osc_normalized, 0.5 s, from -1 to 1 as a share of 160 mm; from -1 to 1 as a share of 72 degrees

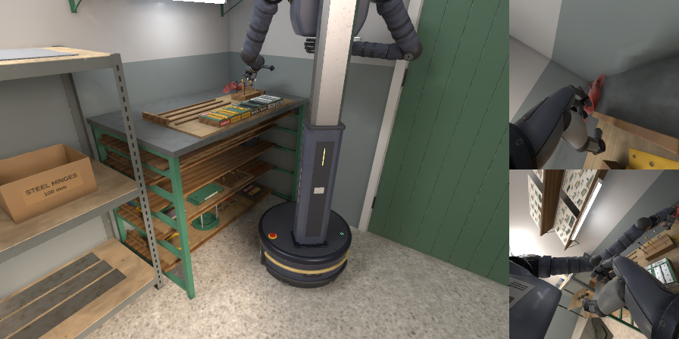R 235 -7 1221, -75 66 9, 66 75 -1, 45, tips 15 17 124, 21 77 125, 4 77 125, -12 78 122, -27 80 109. L 677 285 933, 23 27 -93, -96 -7 -26, 31, tips 16 -16 108, 16 -79 110, 6 -43 74, -9 -40 66, -22 -39 59. Base. Camera -1298 386 1314, 88 -6 -46, -6 -100 1

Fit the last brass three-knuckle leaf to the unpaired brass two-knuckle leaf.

[0.000, 0.000, 0.000, 0.000, 0.000, 0.000, 0.06, 0.000, 0.000, 0.000, 0.000, 0.000, 0.000, 0.000, 0.000, 0.000, 0.000, 0.000, 0.000, 0.000, 0.000, 0.000, 0.013, 0.000, -0.127, 0.000, 0.000, 0.000, -0.48, -0.003, 0.142, 0.052, 0.003, -0.129, 0.035, 0.000, 0.000, 0.000, 0.000, 0.000, 0.000, 0.000, 0.000, 0.000, 0.000, 0.000, 0.000]
